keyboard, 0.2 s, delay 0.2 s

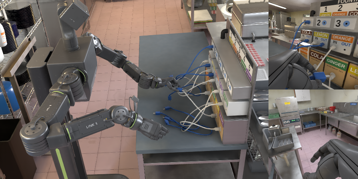R 39 817 936, 47 71 53, 75 0 -67, 15, tips 12 20 105, 13 59 106, 5 36 62, -8 33 55, -18 32 50. L 163 1005 1486, 72 62 -32, -54 21 -81, 5, tips 13 -27 104, 14 -50 105, 6 -38 52, -9 -35 47, -18 -36 42. Base. Camera 1178, -5 55 83, 100 9 0

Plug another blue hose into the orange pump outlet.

R> x1 L> d20 r4 s3 k5 q5 x5
